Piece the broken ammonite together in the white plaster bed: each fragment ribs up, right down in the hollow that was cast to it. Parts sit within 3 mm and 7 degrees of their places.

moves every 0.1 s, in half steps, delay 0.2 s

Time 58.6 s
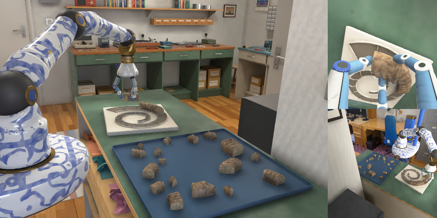C518 R463589569498600502600501509048t500470646i530516646m472516646e431510493

R502532497t499504499
R504520498t499504499
Rt499504499i486496496
Rt499504499
R502500497t499504499
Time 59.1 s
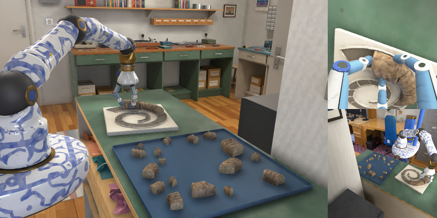C518 R463597569499600502600501507048t500470646i530516646m472516646e431513495

Rt499504499
Rt499504499
R503500495t499504499
R501500494t499504499
R500500496t499504499i486497496
Rt499504499
Rm514497496
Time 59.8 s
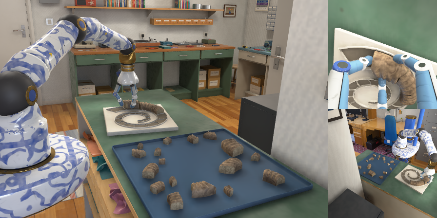C518 R463597569499600502600501507048t500470646i530516646m472516646e430512495

Rt499503499
R505502496500502500500t499503499
R509506496t499503499
R510510494t499503499
R507510495t499503499
R505506496t500502499i493498498m508498498
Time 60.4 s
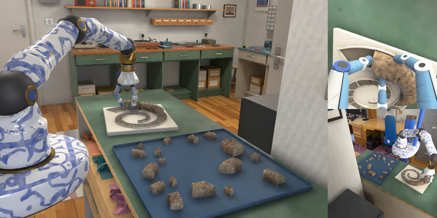C518 R464598569499600502600501506048t500470646i530517646m472516646e431513495

Rt500500501i499500500m500500501
Rt500499500i501500500m499501500
R502504497t500498500i501501500m498501500
Rt500497500i501501500
Rt500497500i502502500m498502500
Rt500494500i503503500m496503500
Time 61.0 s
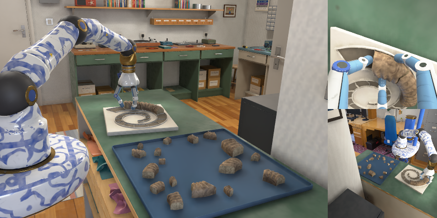C518 R464599569499600502600501506052t500469646i532518647m470517646e431513495

Rt500494500m497502500
Ri501501500
Ri499500500
R506502497500504500500i499499500
R512502500500508500500
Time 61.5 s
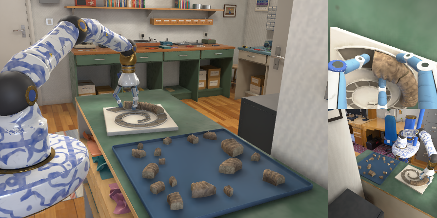C518 R464599569499600502600501506062t500462646i535520647m467519646e431513495

R516502500501512503500
R516504500501512503500
R513504498500508500500
hold
Rt500502500
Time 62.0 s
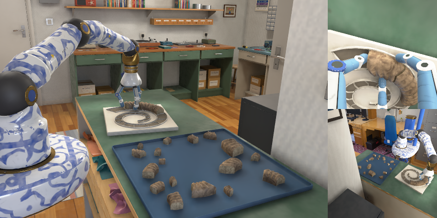C518 R467599570499600502600502497062t500460646i534519647m467519646e433516495

R500502496500498500500
R499498495500496500500t500503500
R499488495
R498478496
R498474499t500502500
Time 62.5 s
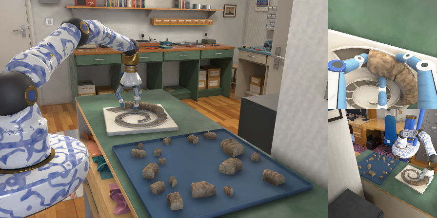C518 R466597569499600502600501499061t500461647i534519647m467519646e433514495

R499478497500498500500t500501500
Rt500499500
R502500497
hold
hold
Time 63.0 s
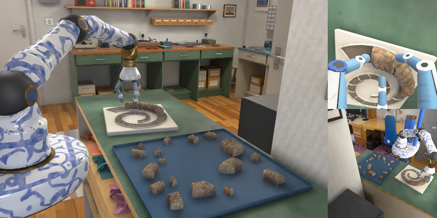C518 R465592569499600502600501500061t500462647i534519647m467519646e432512494

R507480492t500497500i502502500m497502500
R513462489
R524472475500502500500
R538492459500504500500
R554500443499506502500i501500500
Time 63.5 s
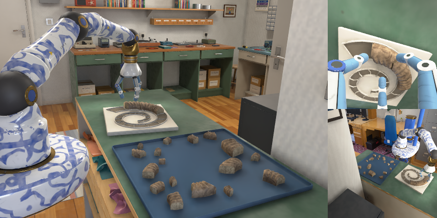C518 R468587567499600502600501499066t500459647i535521647m464521646e433509492

R564502431499506502500
R569502425500506500500e497474485
R571502421500506500500e499478486
R571504421500506500500
R576504421500506500500
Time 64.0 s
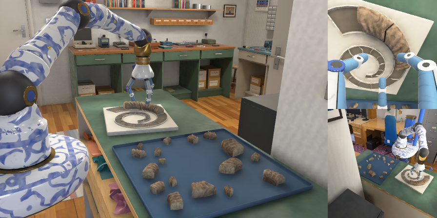C518 R484586549499600503600501494067t500458647i536521647m464521646e437499485

R575502423499506502500
R572504424497506501500
R572502424498506499500
R572498424500506500500
R577498424500506500500
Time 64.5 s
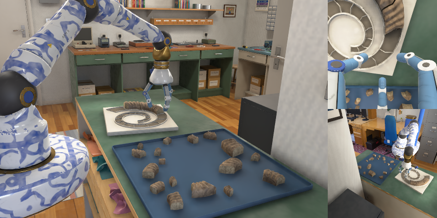C518 R503587529499600503599501488067t500458647i536521647m464521646e446495478

R578502422498506499500
R578504422498506499500
R576504421499506502500
R574504425499506502500e515504490
R573502427500506500500e512502491
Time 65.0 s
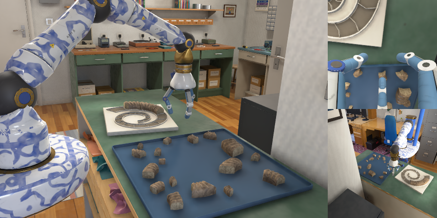C518 R523586507499600503598501483067t500458647i536521647m464521646e458496470

R576502426501506498500
R578504422500506500500
R575506423500506500500
R573506427498506499500
R570508432498506499500
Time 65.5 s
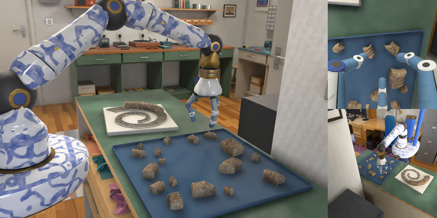C518 R542586487499600503597502477067t500458647i536521647m464521646e471501462

R566514439500506500500
R554520451
R542526464501504498500
R528528479
R518524489
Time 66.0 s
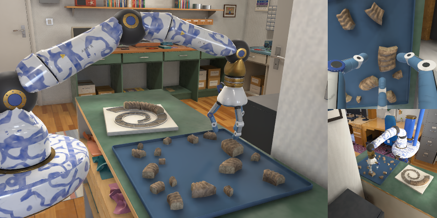C518 R556589472499600503596502473067t500458647i536521647m464521646e481509455

R511516497
R507508500
hold
hold
hold
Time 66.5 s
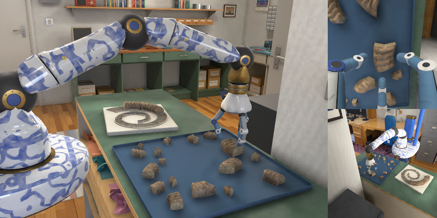C518 R558593470500600503596501472067t500458647i536521647m464521646e484512454

hold
R510504503
hold
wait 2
R509518501
R512534500499502502500
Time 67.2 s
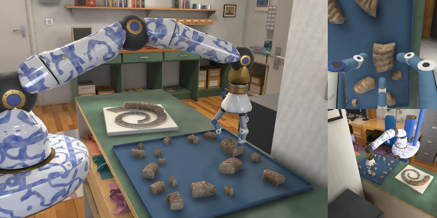C518 R558593470500600503596501472067t500458647i536521647m464521646e484513454

R511540497
R508538498
R506526501
R505516503
hold
